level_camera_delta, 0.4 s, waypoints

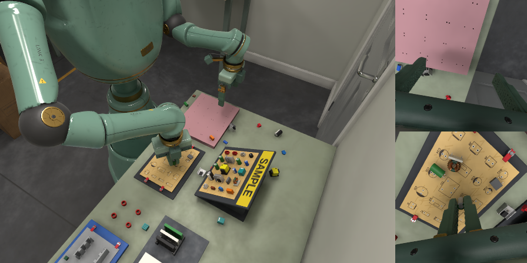R -68 742 463, 0 100 0, 94 0 34, 11. L 125 688 726, 0 100 0, 51 0 86, 110. Base. Camera 1585, 1 79 62, 100 -1 0

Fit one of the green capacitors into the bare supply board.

R509501512500471500496 L500500500 B500500500
